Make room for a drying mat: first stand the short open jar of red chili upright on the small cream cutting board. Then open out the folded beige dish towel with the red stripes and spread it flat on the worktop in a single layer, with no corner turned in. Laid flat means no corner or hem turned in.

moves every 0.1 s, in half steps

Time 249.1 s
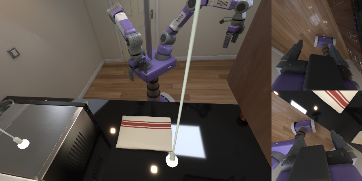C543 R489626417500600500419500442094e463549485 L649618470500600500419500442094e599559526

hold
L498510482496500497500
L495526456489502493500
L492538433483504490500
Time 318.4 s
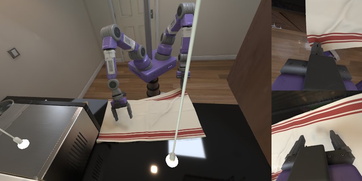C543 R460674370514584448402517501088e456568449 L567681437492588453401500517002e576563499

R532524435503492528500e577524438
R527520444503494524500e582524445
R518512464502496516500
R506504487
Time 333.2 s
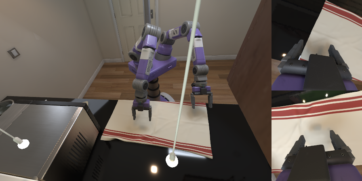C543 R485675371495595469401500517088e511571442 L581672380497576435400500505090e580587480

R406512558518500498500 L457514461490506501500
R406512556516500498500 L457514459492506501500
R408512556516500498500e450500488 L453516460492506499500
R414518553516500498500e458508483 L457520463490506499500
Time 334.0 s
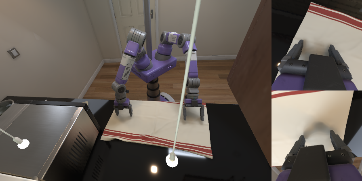C543 R456687389498599486401500516088e491574435 L566685367492570429401500512090e574603472

R502516518 L502514518
R506504532 L504506536
R507504537 L507504541
R509504541 L509504541
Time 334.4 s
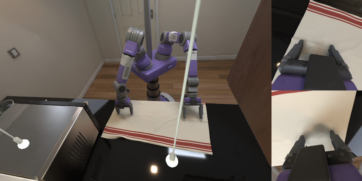C543 R457688395498599486401500516088e489571437 L567686373492569428401500512090e576599473

R509504541 L507504543
R509504541 L507504543
R507504541 L507504541
R507504537 L509504539
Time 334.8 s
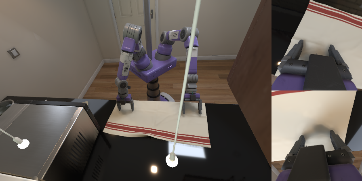C543 R458688404498599486401500516088e486567441 L569686382492569428401500512090e579593477

R505504524 L505504526
hold
hold
hold
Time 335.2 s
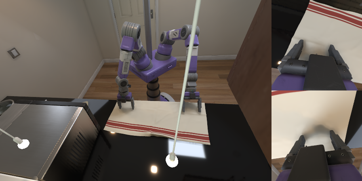C543 R459688407498599486401500516088e485565443 L569686385492569428401500512090e580591478

hold
hold
hold
R504504514 L504504518
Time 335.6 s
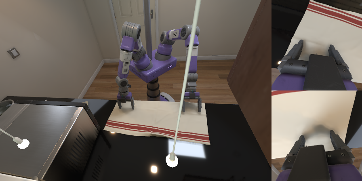C543 R459688407498599486401500516088e485566443 L569686385492569428401500512090e580591478

R505504528 L506504533
R506504535 L509504541
R506504533 L509504539
R506504533 L507504539
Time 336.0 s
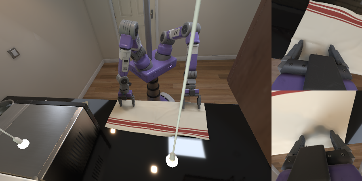C543 R460688413498599486401500516088e481563446 L571686392492569428401500512090e582587481

R506504533 L507504539
R506504533 L509504539
R506504530 L509504537
R504504520 L505504524
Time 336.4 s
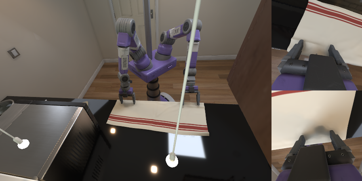C543 R461688420498599486401500516088e477560450 L572686400492569428401500512090e584584484

hold
R500504502
hold
hold
hold
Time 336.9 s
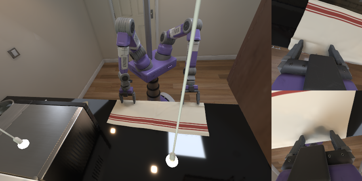C543 R461688420498599486401500516088e477560450 L573686401492569428401500512090e585584484

hold
hold
hold
hold
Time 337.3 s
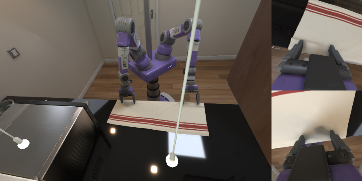C543 R461688420498599486401500516088e477560450 L573686401492569428401500512090e585584484

hold
hold
hold
L499480494
L496458482
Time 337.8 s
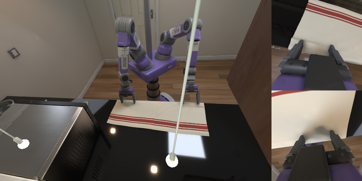C543 R461688420498599486401500516088e477560450 L573685401492569428401500512090e585583485

L488464451500504500500
L480486424500506500500
L479498412502506500500
L477498412500506500500
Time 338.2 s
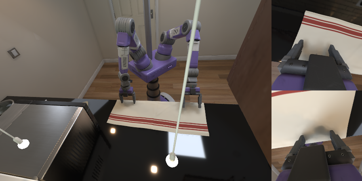C543 R461688420498599486401500516088e477560450 L569680386489570429401500515090e582587481

L477496412500506500500
L479500416500506500500
L485514431
L490530453498502500500
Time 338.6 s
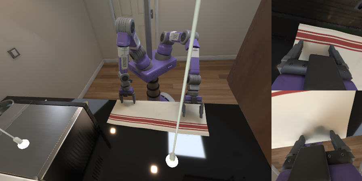C543 R461688421498599486401500516088e477560450 L565681369486570430402500519090e578601474

L493532475498502500500
L499528492
L500516498
hold
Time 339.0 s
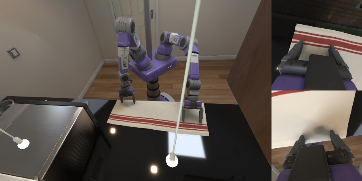C543 R461688421498599486401500516088e477560450 L564686365486569429402500520090e578608471

hold
hold
R499478494498502500500
R498454482494502501500
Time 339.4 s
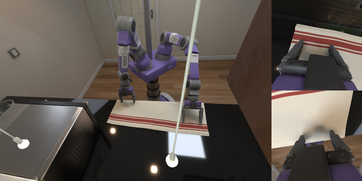C543 R461685419498599485401500517088e478559452 L564686365486569429402500520090e578608471

R494460448486502504500
R488480419478502505500
R484492403476504505500
R484494401476504505500
